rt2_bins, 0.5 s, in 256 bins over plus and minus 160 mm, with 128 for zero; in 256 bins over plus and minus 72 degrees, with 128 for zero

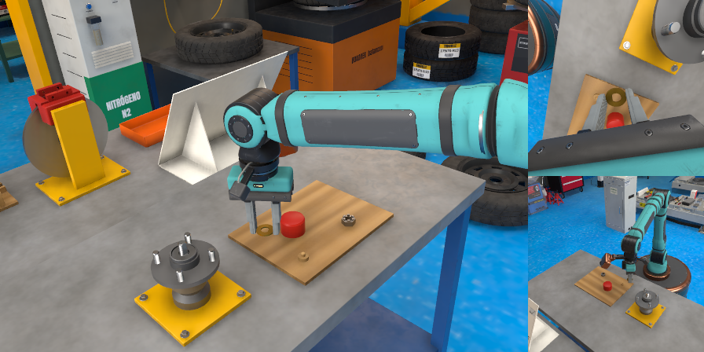R 700 299 119, 0 0 -100, 66 75 0, 33. Camera 31 674 689, 75 -43 -51, -53 -85 -7

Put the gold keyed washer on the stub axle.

0 141 211 159 128 128 92 202
